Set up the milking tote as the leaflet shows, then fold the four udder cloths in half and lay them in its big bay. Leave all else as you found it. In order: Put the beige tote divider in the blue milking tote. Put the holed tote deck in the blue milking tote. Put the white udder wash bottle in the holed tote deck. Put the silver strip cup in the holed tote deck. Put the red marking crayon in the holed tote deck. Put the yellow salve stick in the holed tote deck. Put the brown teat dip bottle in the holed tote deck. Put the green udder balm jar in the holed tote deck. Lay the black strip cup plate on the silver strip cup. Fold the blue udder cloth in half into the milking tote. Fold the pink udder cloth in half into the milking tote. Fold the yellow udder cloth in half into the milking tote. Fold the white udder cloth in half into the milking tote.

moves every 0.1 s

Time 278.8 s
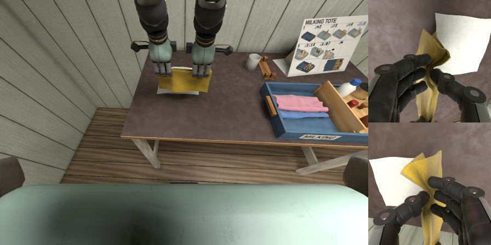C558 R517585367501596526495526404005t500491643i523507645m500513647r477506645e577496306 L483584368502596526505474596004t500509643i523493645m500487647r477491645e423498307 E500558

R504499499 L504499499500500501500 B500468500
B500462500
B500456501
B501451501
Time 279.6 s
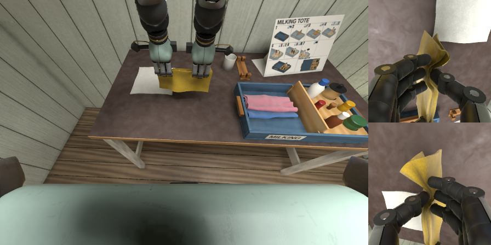C558 R517585367501597526495526404005t500491643i523507645m500513647r477506645e577496306 L483584368502597526505474596004t500509643i523493645m500487647r477491645e423498307 E500558

B500432501
B500429500
B501429500
B501428501
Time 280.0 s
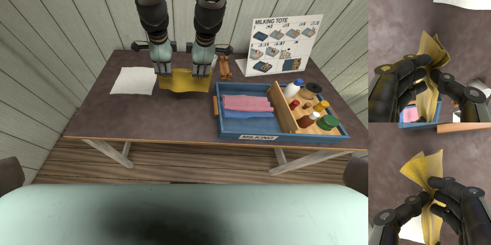C558 R517585367501596526495526404005t500491643i523507645m500513647r477506645e576496306 L482584368501597526505474596004t500509643i523493645m500487647r477491645e422498308 E500558

B500428501
B500430500
B500430500
B500435501
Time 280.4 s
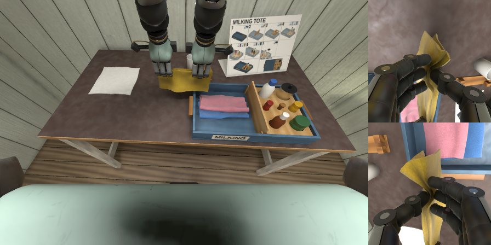C558 R517585367500596526495526404005t500491643i523507645m500513647r477506645e575496306 L482584368501597526505474596004t500509643i523493645m500487647r477491645e422498307 E500558

B500439500
B501443500
B501447501
B500453501
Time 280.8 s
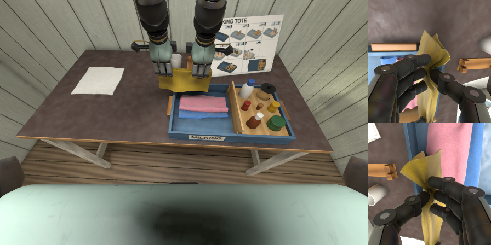C558 R517585367500596526495526404005t500491643i523507645m500513647r477506645e575496306 L482584368501597526505474596004t500509643i523493645m500487647r477491645e422498307 E500558

B500458500
B500464500
B500470500
B500478500
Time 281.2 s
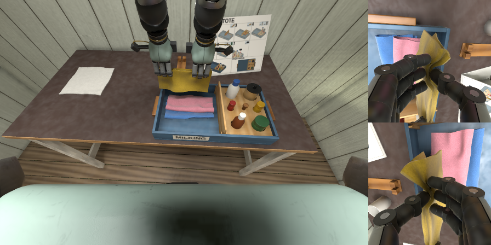C558 R517585367500596526495526404005t500491643i523507645m500513647r477506645e575496306 L482584368501597526505474596004t500509643i523493645m500487647r477491645e421498307 E500558

B500486500
B500493500
hold
L498499498
